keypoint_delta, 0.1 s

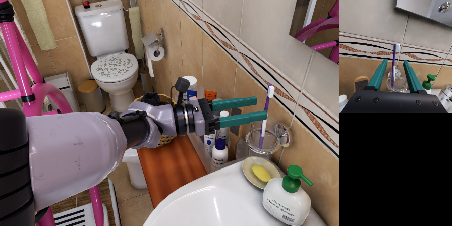R 155 374 430, 99 -2 11, 11 -10 -99, 45. Camera 671, -5 65 75, 100 8 0

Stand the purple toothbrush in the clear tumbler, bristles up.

R465485496500500500500500500
